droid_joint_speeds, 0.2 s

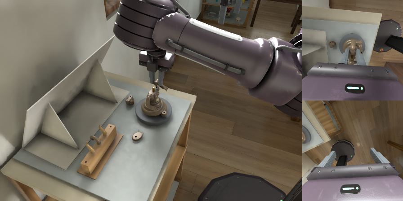R joints -27 142 31 115 -60 36 152, 446 -252 286, 0 0 -100, 0 -100 0, 110. L joints 108 27 -118 96 -67 14 85, 504 117 149, 1 -3 -100, -95 -31 0, 22. Torso joints 730. Base. Camera 49 647 731, 48 -53 -70, -75 -67 -1

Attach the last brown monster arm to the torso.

[0.00, 0.00, 0.00, 0.00, 0.00, 0.00, 0.00, 0.00, -0.03, 0.00, -0.01, -0.01, 0.02, -0.03, 0.00, 0.88, 0.000, 0.000, 0.000, 0.00]
